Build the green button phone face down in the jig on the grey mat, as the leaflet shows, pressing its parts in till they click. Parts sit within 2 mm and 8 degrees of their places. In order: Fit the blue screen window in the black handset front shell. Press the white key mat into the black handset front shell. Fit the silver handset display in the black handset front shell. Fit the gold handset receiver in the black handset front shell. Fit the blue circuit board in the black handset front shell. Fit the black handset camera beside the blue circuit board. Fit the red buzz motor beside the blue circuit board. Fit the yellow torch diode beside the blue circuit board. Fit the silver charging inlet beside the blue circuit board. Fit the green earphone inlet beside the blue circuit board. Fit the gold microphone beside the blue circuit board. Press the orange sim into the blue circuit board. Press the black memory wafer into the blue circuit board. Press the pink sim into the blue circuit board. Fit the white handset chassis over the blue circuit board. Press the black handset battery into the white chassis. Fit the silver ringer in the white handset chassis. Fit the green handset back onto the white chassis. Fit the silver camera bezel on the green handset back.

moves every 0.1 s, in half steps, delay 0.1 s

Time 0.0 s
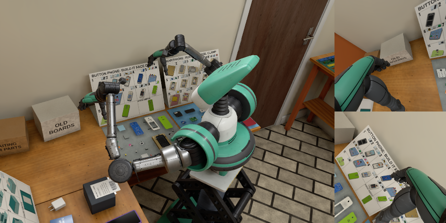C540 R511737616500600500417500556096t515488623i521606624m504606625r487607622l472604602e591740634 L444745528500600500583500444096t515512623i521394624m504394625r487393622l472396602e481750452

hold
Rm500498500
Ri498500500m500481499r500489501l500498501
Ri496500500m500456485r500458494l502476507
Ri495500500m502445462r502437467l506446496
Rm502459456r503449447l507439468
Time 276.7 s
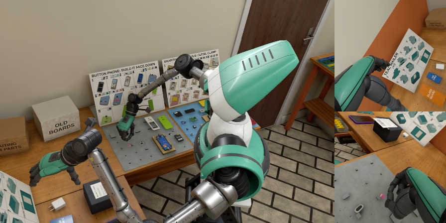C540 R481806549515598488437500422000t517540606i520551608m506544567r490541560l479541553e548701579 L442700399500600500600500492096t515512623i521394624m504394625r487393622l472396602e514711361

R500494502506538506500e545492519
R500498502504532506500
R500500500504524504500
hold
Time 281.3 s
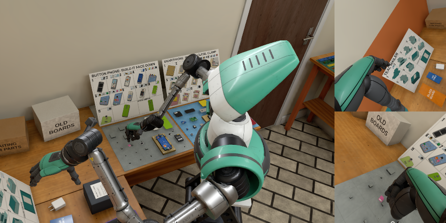C540 R481810550482598494420489559000t521544580i518548625m506543575r490540566l478539559e553706580 L441700399500600500600500492096t515512623i521394624m504394625r487393622l472396602e514711361

R500508498502530502500
R500516498500524500500
R498512500500514500500
R500506500
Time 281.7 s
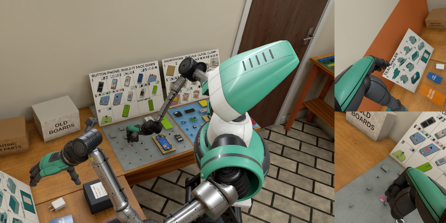C540 R481812549480598498434489574000t521544580i518548625m506543575r490540566l478539559e549710578 L441700399500600500600500492096t515512623i521394624m504394625r487393622l472396602e514711361

hold
hold
hold
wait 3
R498506500
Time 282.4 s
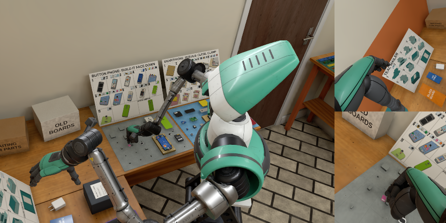C540 R481813550481598498434488574000t521544580i518548625m506543575r490540566l478539559e549710578 L441700399500600500600500492096t515512623i521394624m504394625r487393622l472396602e514711361

R498512502
R500514502
R500512502502500500500
hold
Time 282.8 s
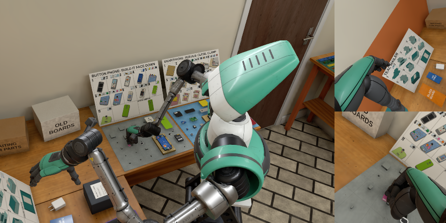C540 R481815550480598499434488574000t521544580i518547624m506543575r490540566l478539559e548711577 L441700399500600500600500492096t515512623i521394624m504394625r487393622l472396602e514711361

Ri499501500
R502504498500502500500
R504504496500506500500
R506502494498512500500i499502501
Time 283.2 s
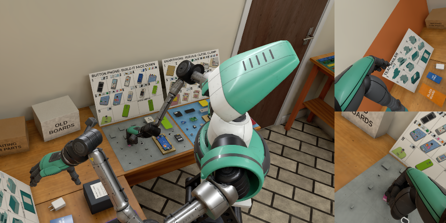C540 R481815550480598500435487575000t521544580i517547624m506543575r490540566l478539559e547712576 L441700399500600500600500492096t515512623i521394624m504394625r487393622l472396602e514711361

R507502492498520498500i499503501
R507502490500526498500
R507504490500528500500i500499500
R507504492500530500500
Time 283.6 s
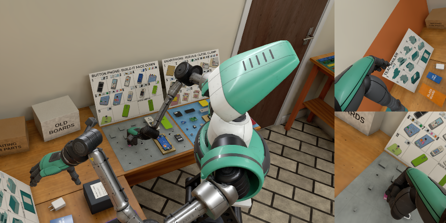C540 R482815548480598502448488585000t521544580i517551626m506543575r490540566l478539559e545714574 L442700399500600500600500492096t515512623i521394624m504394625r487393622l472396602e514711361

R507504490500528500500
R509502481i500498499
R514500471
R512500473
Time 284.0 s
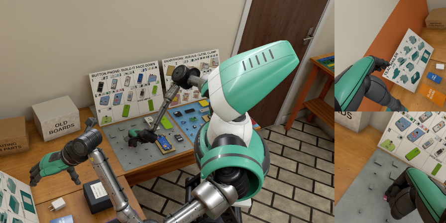C540 R484815545480598505459488590000t521544580i517546624m506543575r490540566l478539559e542716572 L441700399500600500600500492096t515512623i521394624m504394625r487393622l472396602e514711361

R507498482
Re494494498
R500498500
R498496504
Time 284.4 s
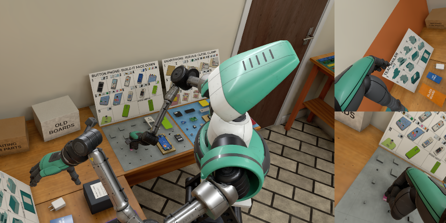C540 R485815543480598505459488590000t521544580i518546624m506543575r490540566l478539559e541716571 L441700399500600500600500492096t515512623i521394624m504394625r487393622l472396602e514711361

R500494504
R500488504
R498482506
R493478514
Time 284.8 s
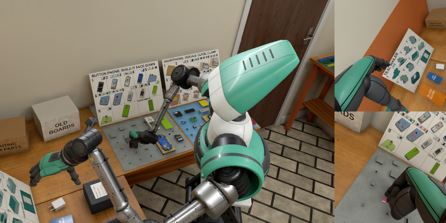C540 R484813544481598504459488590000t521544580i518546624m506543575r490540566l478539559e542715572 L441700399500600500600500492096t515512623i521394624m504394625r487393622l472396602e514711361

R490478521
R493486516
R498494506
R500498500
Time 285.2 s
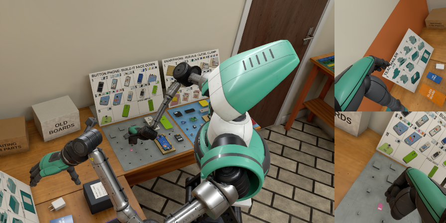C540 R483810546481598505459488590000t521544580i518546624m506543575r490540566l478539559e544713574 L441700399500600500600500492096t515512623i521394624m504394625r487393622l472396602e514711361

hold
R502496502
R514476507
R525454514
R539448521
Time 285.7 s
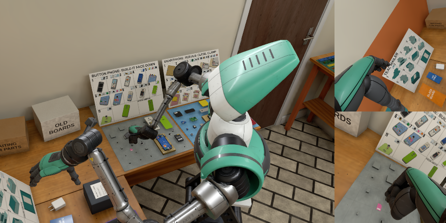C540 R485806547481598505459488590000t521544580i518546624m506543575r490540566l478539559e547710577 L441701399500600500600500492096t515512623i521394624m504394625r487393622l472396602e514711361

R546454523
R550460524
R544462523
R527476516
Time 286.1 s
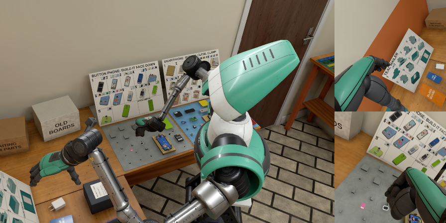C540 R493798552480598505459488590000t521544580i518546624m506543575r490540566l478539559e556706581 L442700399500600500600500492096t515512623i521394624m504394625r487393622l472396602e514711361

hold
R500500500
hold
hold
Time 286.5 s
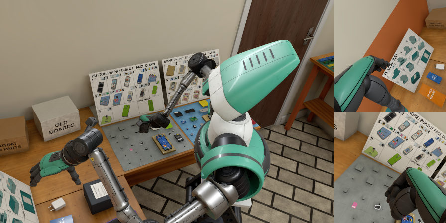C540 R496795554480598505459488590000t521544580i518546624m506543575r490540566l478539559e561704583 L441700399500600500600500492096t515512623i521394624m504394625r487393622l472396602e514711361

R500500500498498500500
R500504500496496498500
R496510500496492498500
R494516500494490498500
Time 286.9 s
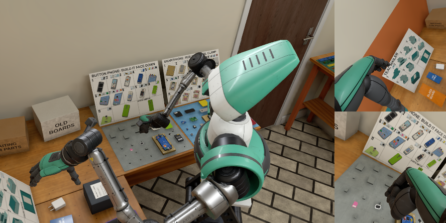C540 R496796553481598503457489590000t521544580i518546624m506543575r490540566l478539559e561704583 L442700399500600500600500492096t515512623i521394624m504394625r487393622l472396602e514711361

R492520499492484497500e516504503
R492522501490480497500e524506504
R494524504490476497500e528506504
R491524507490470499500e530502504
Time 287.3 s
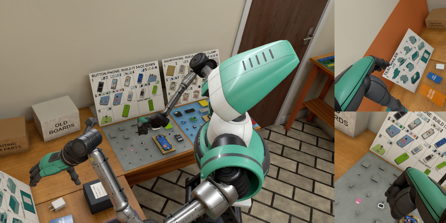C540 R494800553484599495447495584000t521544580i518546624m506543575r490540566l478539559e565704584 L441701399500600500600500492096t515512623i521394624m504394625r487393622l472396602e514711361

R493524512492464499500e532500504
R497522518494460500500e532496504
R500520524496456500500e536494505
R504516530498452502500e536490505
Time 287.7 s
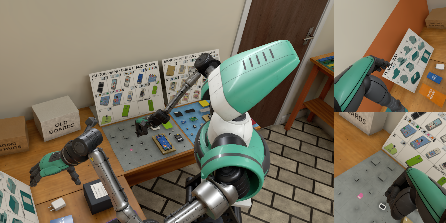C540 R493805555487598486427500568000t521544580i518546624m506543575r490540566l478539559e572704585 L441700399500600500600500492096t515512623i521394624m504394625r487393622l472396602e514711361

R509510535502448502500e534482504
R517504537506442500500e530476504
R529502540508438499500
R541502541508434499500
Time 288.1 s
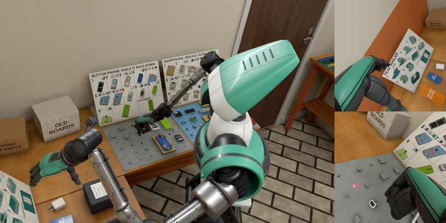C540 R496807562493599485406498535000t521544580i518546624m506543575r490540566l478539559e578699586 L442700399500600500600500492096t515512623i521394624m504394625r487393622l472396602e514711361

R553498540508430497500
R565496537508428495500e512458503 Le498500500
R568490533508426495500e502454500 Le500500500
R570486527506424494500e494452500
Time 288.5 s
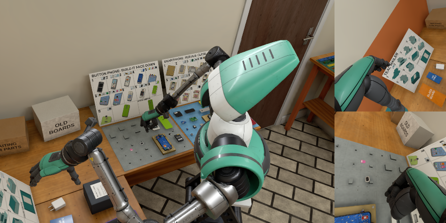C540 R507807570501599490401500487000t521544580i518546624m506543575r490540566l478539559e581691587 L442700399500600500600500492096t515512623i521394624m504394625r487393622l472396602e514711361

R565478523502426496500e486458499 Le502496496
R559474516500428498500e480464499
R555470512496430498500e478462496
R552472506492434499500e472472496
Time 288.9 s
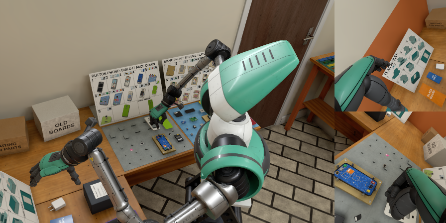C540 R521802575507600495421502439000t521544580i518546624m506543575r490540566l478539559e577683586 L441700399500600500600500492096t515512623i521394624m504394625r487393622l472396602e514711361

R544472501490440499500e470478496
R536468499490444501500e472480496
R530474496488450499500e474488496
R526474496488458499500e474490496
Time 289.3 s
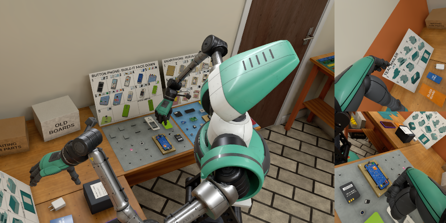C540 R530797576508599492454497411000t521544580i518546624m506543575r490540566l478539559e571679585 L441700399500600500600500492096t515512623i521394624m504394625r487393622l472396602e514711361

R521478493488466499500e476494496
R517482493488474501500e480496497
R512488495490480499500e486498497
R506492498494488500500e492502499
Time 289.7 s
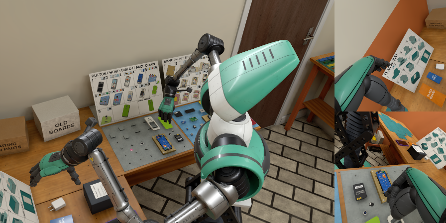C540 R534793574510599486475489404000t521544580i518546624m506543575r490540566l478539559e567677585 L441701399500600500600500492096t515512623i521394624m504394625r487393622l472396602e514711361

R502496498498494500500
hold
hold
hold
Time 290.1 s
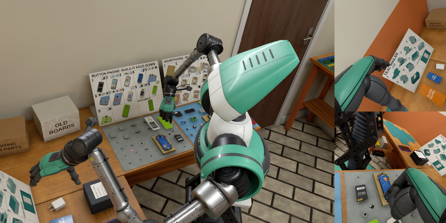C540 R534792574511598485479488403000t521544580i518546624m506543575r490540566l478539559e567677584 L442700399500600500600500492096t515512623i521394624m504394625r487393622l472396602e514711361

hold
Re516506503
R502500500e524512506
R502508500e524518506
R502530502
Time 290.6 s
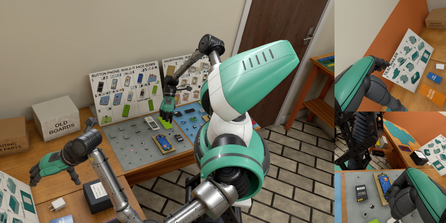C540 R534792574511598485479488403000t521544580i518546624m506543575r490540566l478539559e570679585 L441700399500600500600500492096t515512623i521394624m504394625r487393622l472396602e514711361

R502550502
R504558504
R504556504500502500500
R506556506
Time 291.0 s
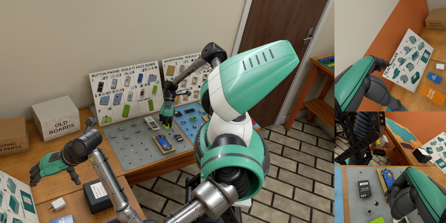C540 R535803575511598485479487403000t521544580i518546624m506543575r490540566l478539559e578695587 L441701399500600500600500492096t515512623i521394624m504394625r487393622l472396602e514711361

R506552506
R502542502
R498528500502500498500
R498514498
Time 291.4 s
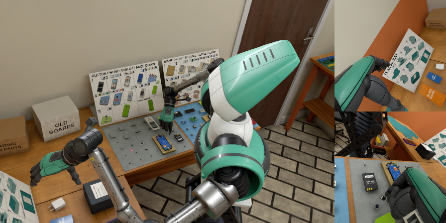C540 R536812575511598485478488403000t521544580i518546624m506543575r490540566l478539559e585711584 L442700399500600500600500492096t515512623i521394624m504394625r487393622l472396602e514711361

hold
hold
hold
R500506496
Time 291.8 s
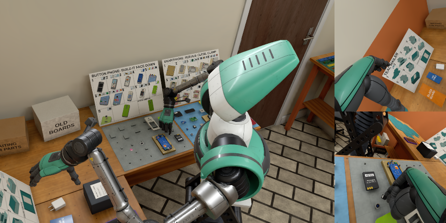C540 R536813575512598485478488403000t521544580i518546624m506543575r490540566l478539559e585711584 L441700399500600500600500492096t515512623i521394624m504394625r487393622l472396602e514711361

R498512494498498502500
R498514494
R498512498
hold
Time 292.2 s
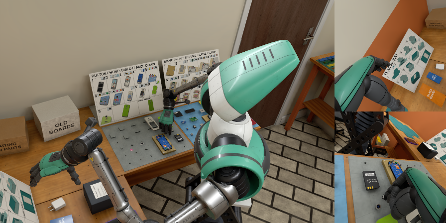C540 R535815574511598484479487403000t521544580i518545624m506543575r490540566l478539559e586715582 L441700399500600500600500492096t515512623i521394624m504394625r487393622l472396602e514711361

Ri500502501
R502502502500502500500
R502504504500506500500
R504504506500514500500i499503501
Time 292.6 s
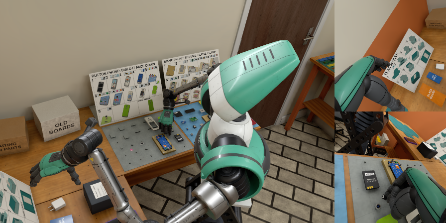C540 R535815574511598484478487403000t521544580i518546624m506543575r490540566l478539559e586714582 L442700399500600500600500492096t515512623i521394624m504394625r487393622l472396602e514711361

R504504506500522500500i499503501
R504504506502528500500
R504504506502532500500
R504504506500532500500
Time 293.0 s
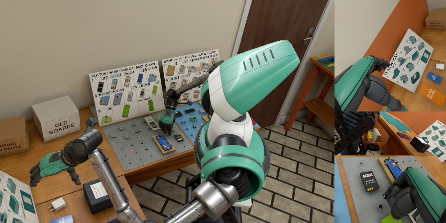C540 R536815575508598483460487409000t521544580i517549625m506543575r490540566l478539559e588710584 L442700399500600500600500492096t515512623i521394624m504394625r487393622l472396602e514711361

R504506506500532500500
R504506506500532500500i500499500
R504504506502532500500e518484501
R504506506500532500500i500498499
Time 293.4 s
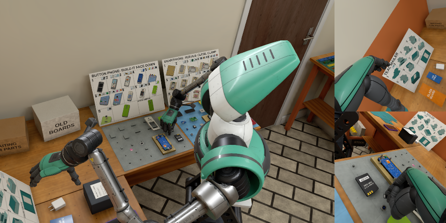C540 R536815576504598481441487420000t521544580i517550625m506543575r490540566l478539559e590706584 L442700399500600500600500492096t515512623i521394624m504394625r487393622l472396602e514711361

R506506504500532500500
R506506504500532498500i500498499
R508506505500532498500e547506485
R508506507500534498500i500497499e553514482
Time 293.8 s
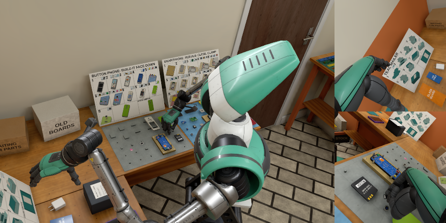C540 R536815576500598480425487435000t521544580i517550625m506543575r490540566l478539559e597705583 L441701399500600500600500492096t515512623i521394624m504394625r487393622l472396602e514711361

R510506507502534500500e554514480
R508506505502532500500e554516476
R510506505500532498500i501496499e556522470
R508506505500532498500e554524468
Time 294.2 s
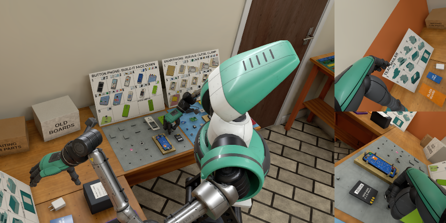C540 R537815577495598481412487454000t521544580i517550625m506543575r490540566l478539559e608709578 L442700399500600500600500492096t515512623i521394624m504394625r487393622l472396602e514711361

R508506505500532500500e553522466
R508506503500532500500i500495498e547524465
R508504503500532500500e545520463
R508504503500532498500e541518465
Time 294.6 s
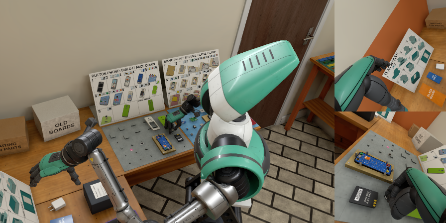C540 R537815578491598482404487474000t521544580i517546624m506543575r490540566l478539559e618713571 L441700399500600500600500492096t515512623i521394624m504394625r487393622l472396602e514711361

R508504503500532500500i500496499e539520463
R508504501500532500500e537518463
R508504501500530500500i500498499e533514464
R510502501500516500500e522514474
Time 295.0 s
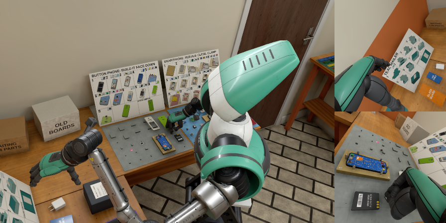C540 R538815578488598484401487493000t521544580i518545623m506543575r490540566l478539559e624715566 L442700399500600500600500492096t515512623i521394624m504394625r487393622l472396602e514711361

R512502503500498500500e513512481
R514500503500484500500i499503501e505520484
R514500503500478498500e501524484
R510500503500482500500i499504501e499522488
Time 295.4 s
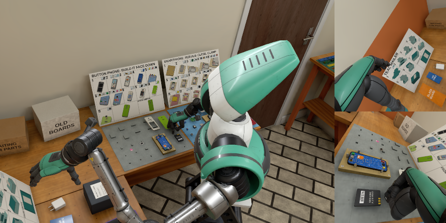C540 R541815578489598483402487488000t521544580i518546624m506543575r490540566l478539559e627720561 L442700399500600500600500492096t515512623i521394624m504394625r487393622l472396602e514711361

R506500502500488500500i500501500e499516492
Ri499502500
R498498500e501510492
R496496500e503510490
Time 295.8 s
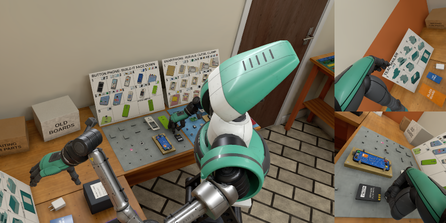C540 R542815579490598483402487483000t521544580i518546624m506543575r490540566l478539559e627722559 L442700399500600500600500492096t515512623i521394624m504394625r487393622l472396602e514711361

R496494500e503510490
R496488498i500502501e505504492
R492482497e505502492
R486478495e503504492
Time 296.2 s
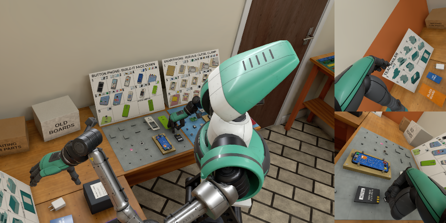C540 R541813578490598483402487483000t521544580i518547624m506543575r490540566l478539559e628723557 L442700399500600500600500492096t515512623i521394624m504394625r487393622l472396602e514711361

R478478492e501510492
R482486495e498508496
R492494497e498504500
hold
